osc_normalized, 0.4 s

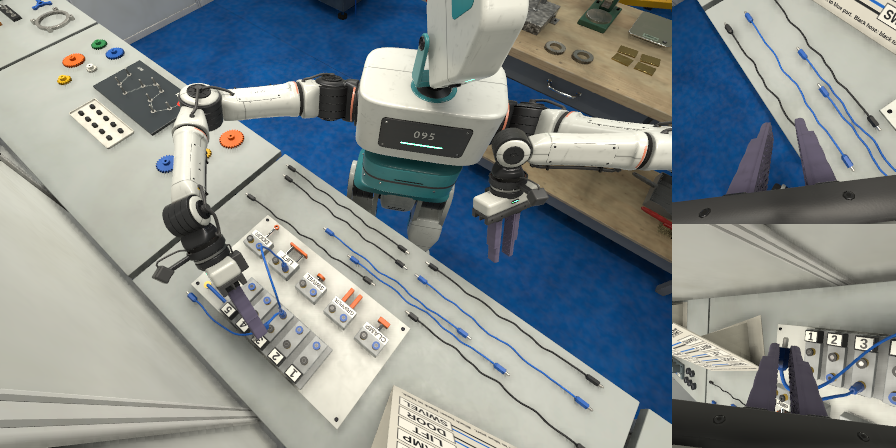R 620 -272 1079, 50 51 -71, -40 -59 -70, 13. L 343 219 1057, 39 28 -88, 57 -82 0, 28. Base. Camera 737 -93 1767, -48 -9 -87, -19 98 0

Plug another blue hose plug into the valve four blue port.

[-0.147, -0.080, 0.016, 0.217, 0.237, -0.303, 1.00, 0.000, 0.000, 0.000, 0.000, 0.000, 0.000, 0.56, 0.000, 0.000, 0.000]
